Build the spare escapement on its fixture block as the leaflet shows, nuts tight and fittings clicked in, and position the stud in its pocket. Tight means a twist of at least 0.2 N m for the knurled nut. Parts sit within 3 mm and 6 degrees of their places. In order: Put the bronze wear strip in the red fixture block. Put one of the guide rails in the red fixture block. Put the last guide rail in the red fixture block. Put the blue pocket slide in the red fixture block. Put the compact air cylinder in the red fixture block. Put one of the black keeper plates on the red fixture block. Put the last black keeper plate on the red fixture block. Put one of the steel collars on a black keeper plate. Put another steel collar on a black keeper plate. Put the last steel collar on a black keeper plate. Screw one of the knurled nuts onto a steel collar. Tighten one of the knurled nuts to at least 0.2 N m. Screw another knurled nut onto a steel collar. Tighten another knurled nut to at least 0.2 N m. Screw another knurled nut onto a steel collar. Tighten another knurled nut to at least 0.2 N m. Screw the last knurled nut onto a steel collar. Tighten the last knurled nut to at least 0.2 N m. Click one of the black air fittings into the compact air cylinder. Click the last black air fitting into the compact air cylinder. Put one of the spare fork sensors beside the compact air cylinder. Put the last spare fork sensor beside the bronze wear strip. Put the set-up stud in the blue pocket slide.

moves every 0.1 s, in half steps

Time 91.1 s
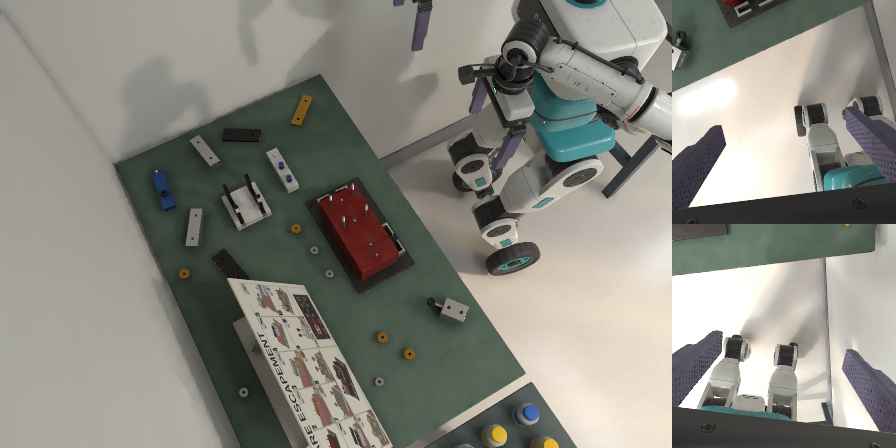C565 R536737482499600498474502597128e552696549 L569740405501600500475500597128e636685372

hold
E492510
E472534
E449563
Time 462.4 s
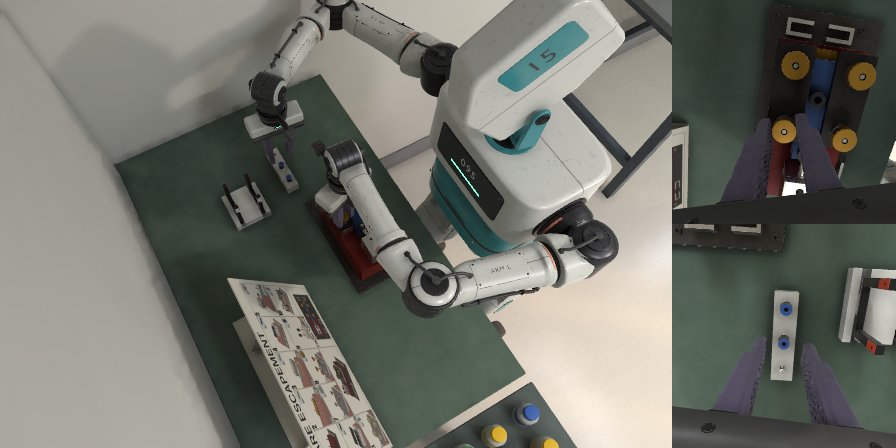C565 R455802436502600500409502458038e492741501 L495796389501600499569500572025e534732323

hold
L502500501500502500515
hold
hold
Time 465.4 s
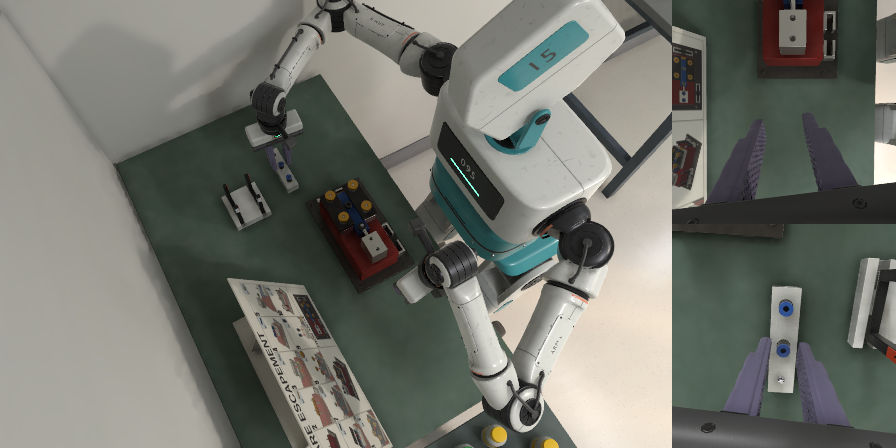C565 R454813438502600500409502458028e493743502 L528773341484596521579500561040e572758279

R499508502500500500503
R499518502
R499522502
R497520501
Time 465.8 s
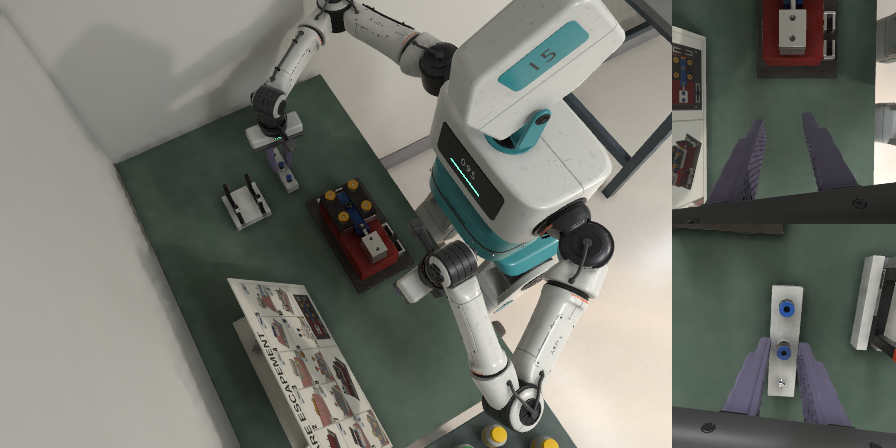C565 R454816439502600500409502458031e493744502 L528773341484596521579500561040e572758279

R499512502500500500495
hold
R500500500
R500500500500500500505
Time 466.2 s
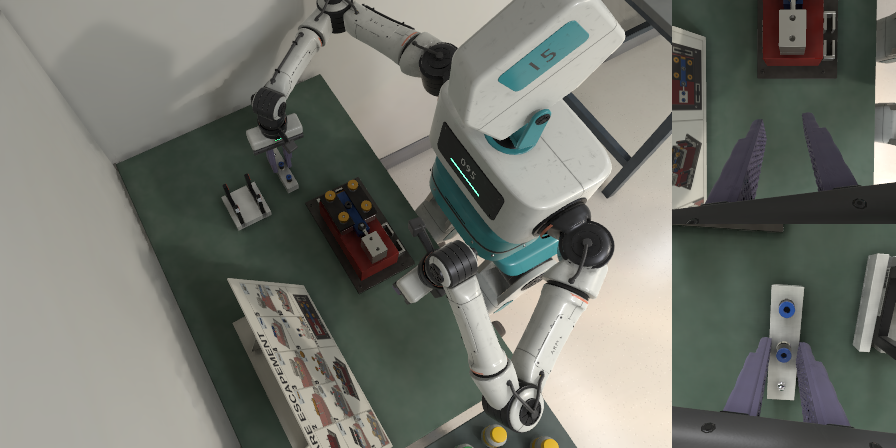C565 R454817439502600500409502458026e493744502 L528773341484596521579500561040e572758279

hold
hold
R500500500500500500474
hold
hold
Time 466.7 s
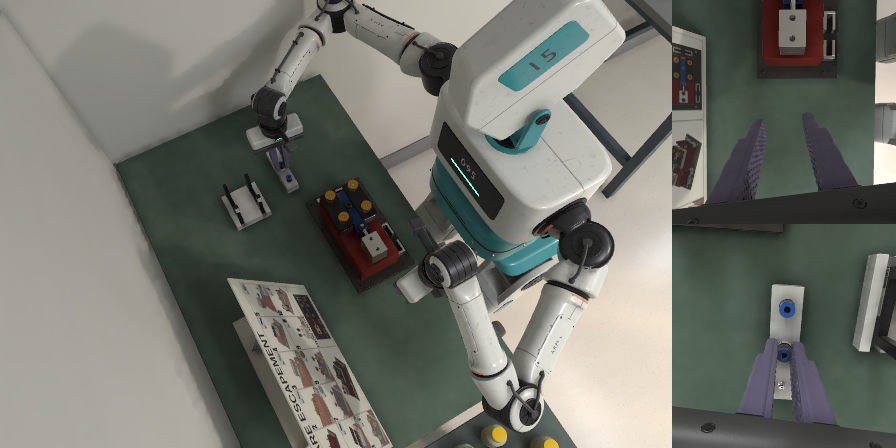C565 R454817439502600500409502458014e493744502 L528773341484596521579500561040e572758279

hold
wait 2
R498496499
R498490499
R499486497
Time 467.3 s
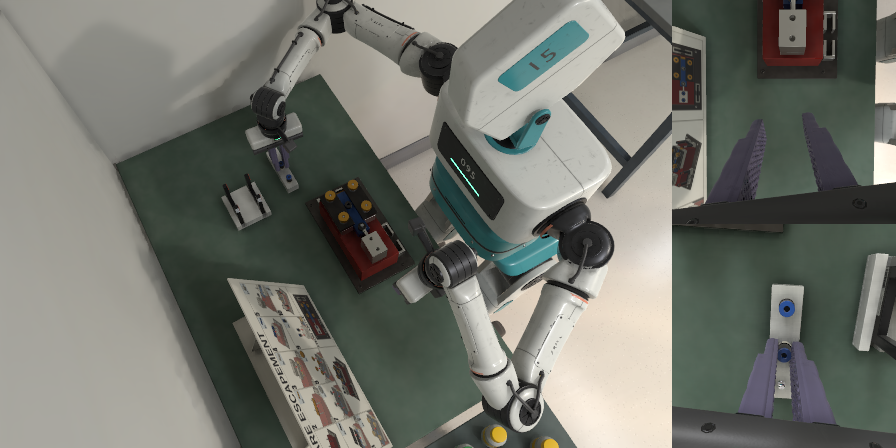C565 R454816439503600500409503458014e493744502 L527773341484596521579500561040e572758279

R501486498
R500486500
R499486502
R500486500
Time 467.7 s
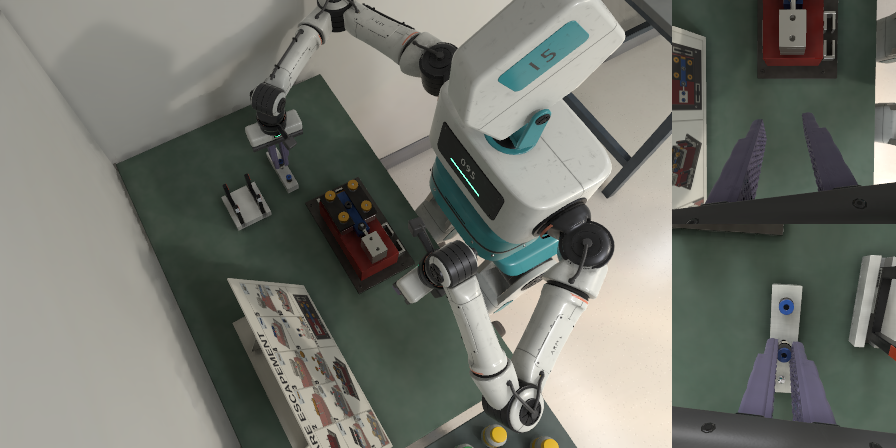C565 R454813439502600500409502458014e493744502 L528773341484596521579500561040e572758279

R500484500
R502470501
R505454497
R515434488
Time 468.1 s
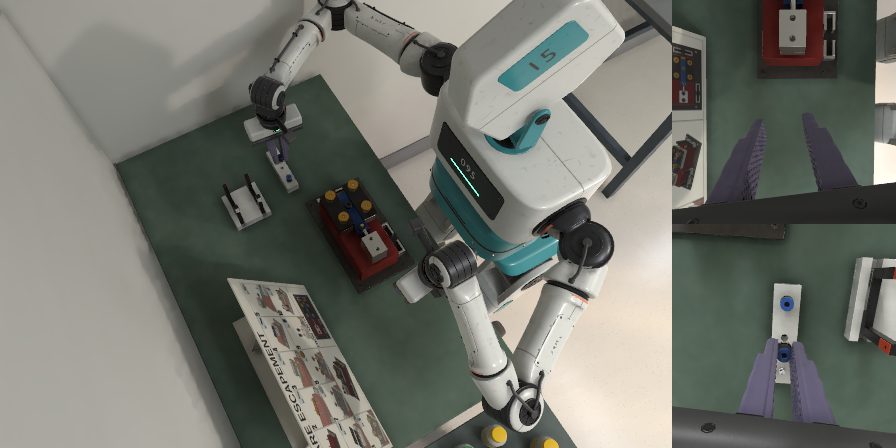C565 R454806438502600500409502458014e493742502 L527773341484596521579500561040e572758279

R523420476
R525412470
R527416469
R539434458500498500500e476478471 Le501500498
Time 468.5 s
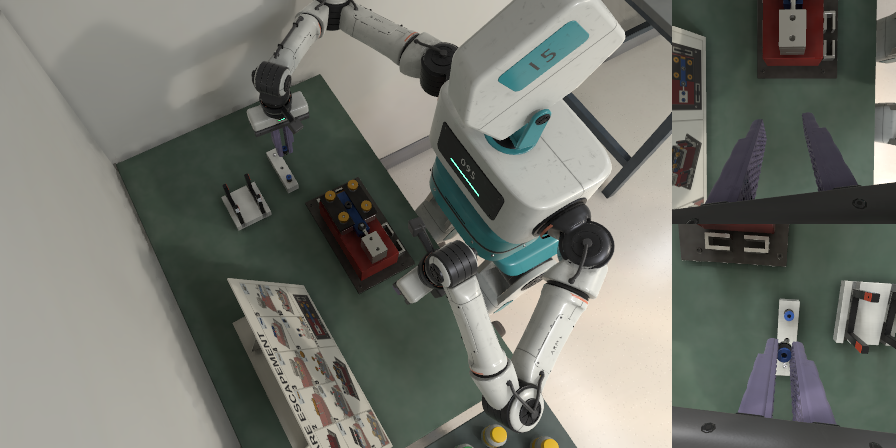C565 R459788433502600500409501458014e490739498 L528773341484596521579500561040e572758279

R550454445
R557476435501498498500
R562494428499496497500
R564502428
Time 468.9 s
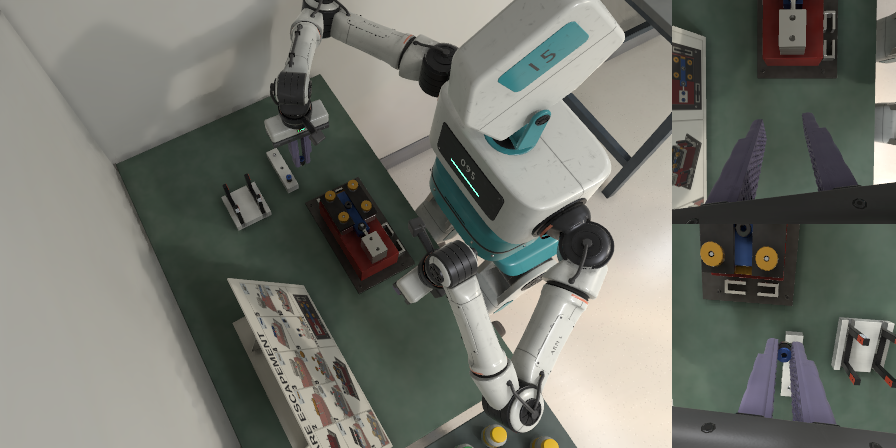C565 R472782419502600500410501456014e483736488 L528773341484596521579500561040e572758279

R566500429499496497500e473480443
R566498429e475468437
R564498428500496500500
R564500428
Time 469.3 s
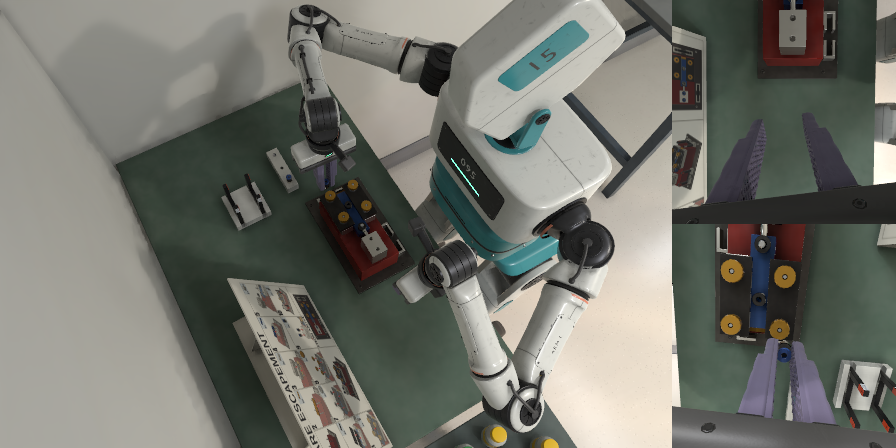C565 R486781403502600500411502454014e477732473 L527773341484596521579500561040e572757279

R564502428498496499500e483486418
R564500428
R563498430499498497500
R565498431499496497500
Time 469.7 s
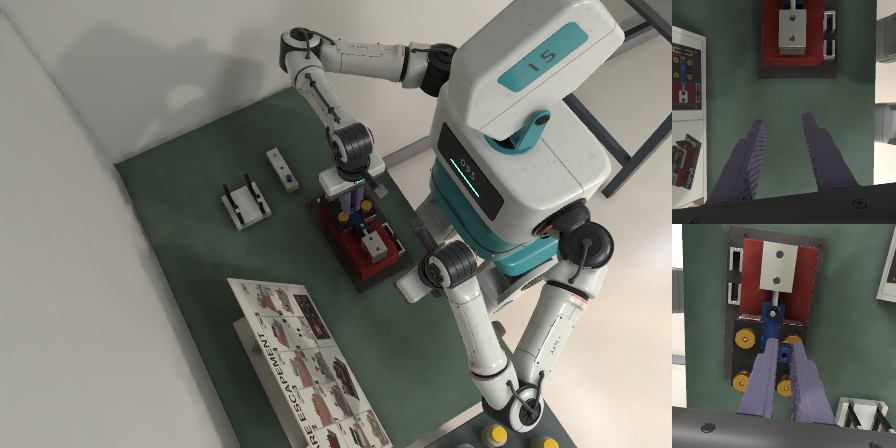C565 R500781387502600500412502452014e474728453 L528773341484596521579500561040e571758279

R565502431
R554512438500498500500
R539520446
R524524459
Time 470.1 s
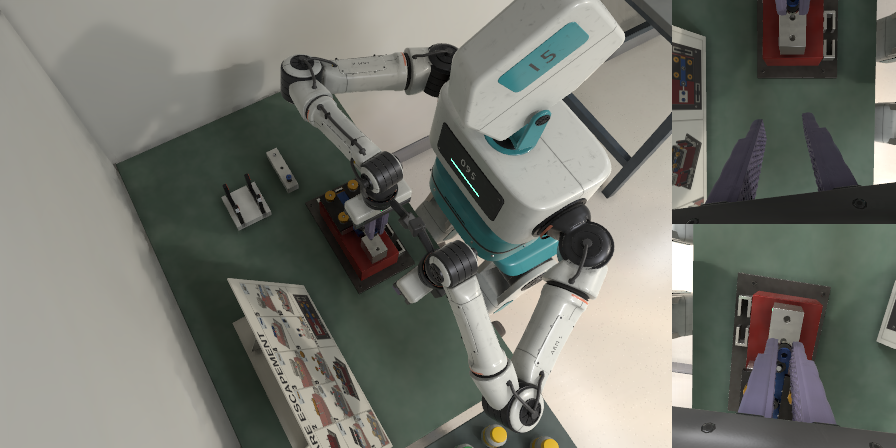C565 R512784373502600501413502450014e476728434 L528773341484596521579500561040e571758279

R515522473
R506512487
R501504496
hold
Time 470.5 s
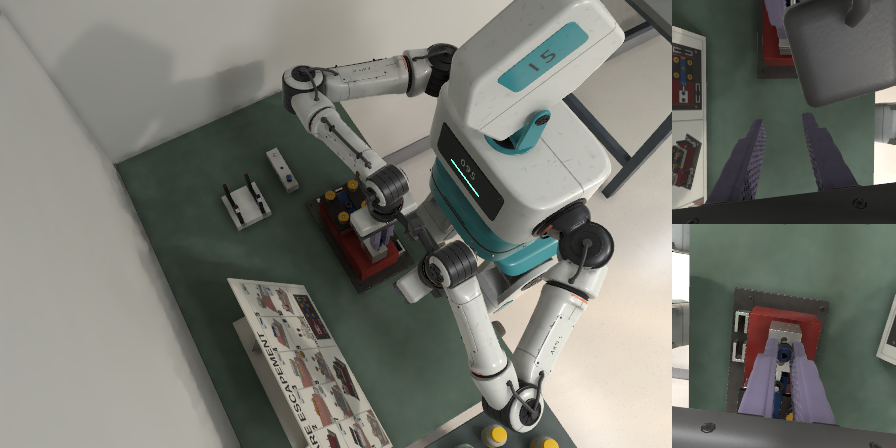C565 R514787370502600501413502450014e476729430 L528773341484596521579500561040e571758279

hold
R499504502
R499510504
R497514503
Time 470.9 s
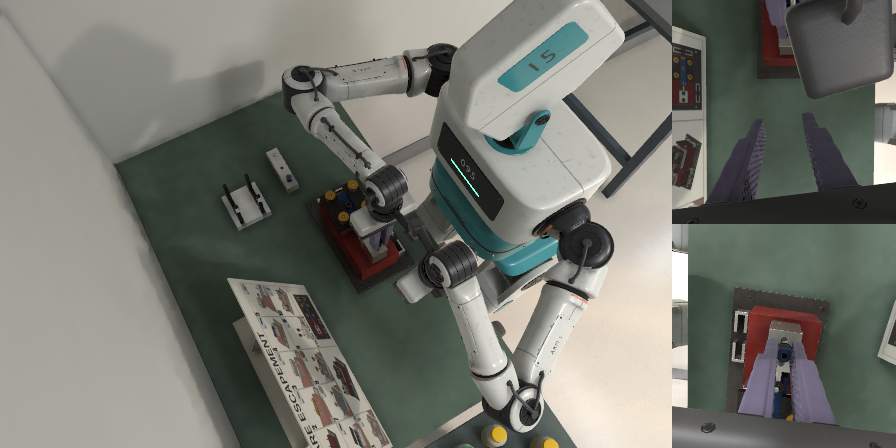C565 R514788370502600500413502450014e476730431 L528773341484596521579500561040e572758279

R497514501
R500514500e499500504
R502512501
hold
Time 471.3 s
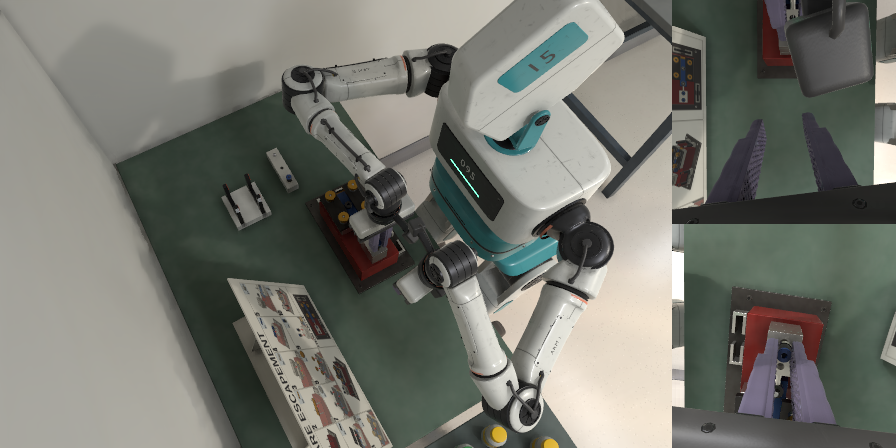C565 R514791370502600500413502450014e476731431 L528773341484596521579500561040e571758279

R500502500
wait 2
R500502500
R499504502
R499504502
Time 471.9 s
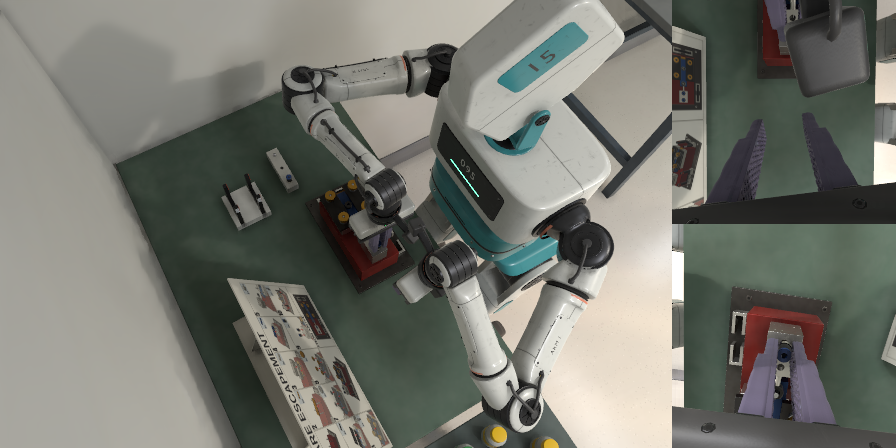C565 R514791370502600500413502450014e476731432 L528773341484596521579500561040e571758279

R500506500
R500506500
R500506500
R500508500
R500510500
R498512499
hold
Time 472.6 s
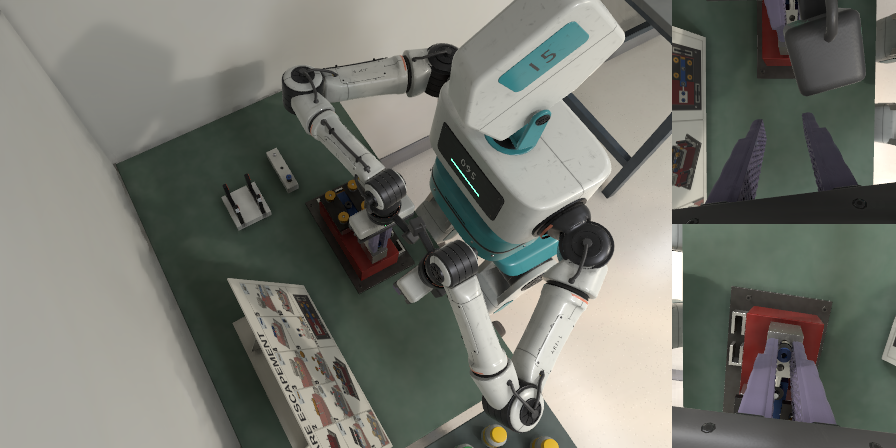C565 R514792370502600500413502450014e476731432 L528773342484596521579500561040e571758279

hold
R498510499
R500506500
R501502498
R499500496
R499498496
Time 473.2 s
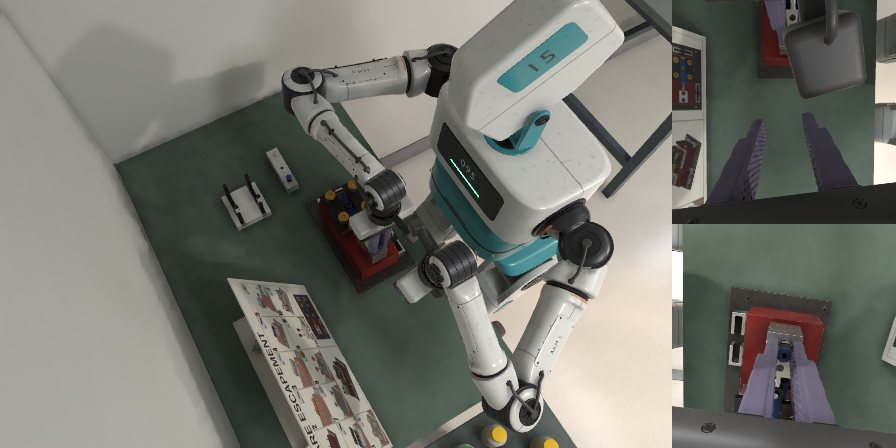C565 R514792370502600501413502450014e476731431 L528773341484596521579500561040e571758279

R500498500
hold
R500500500
hold
R500502500
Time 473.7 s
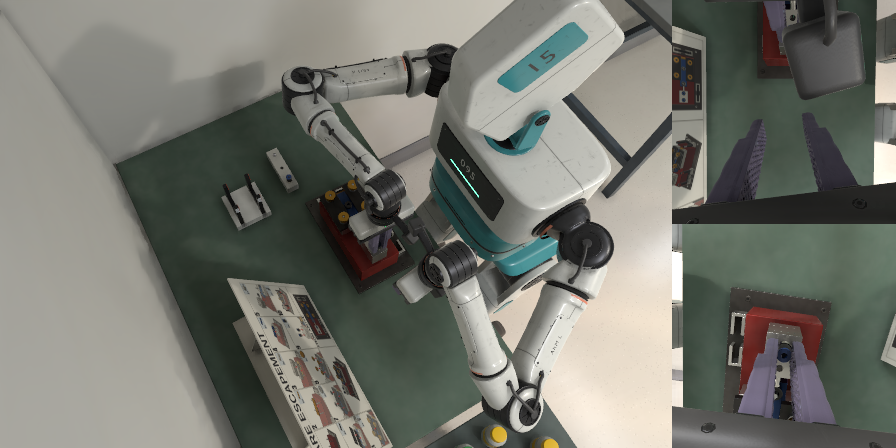C565 R514792370502600500413502450014e476731431 L528773341484596521579500561040e571758279

R500506500
R500506500
R500508500
hold
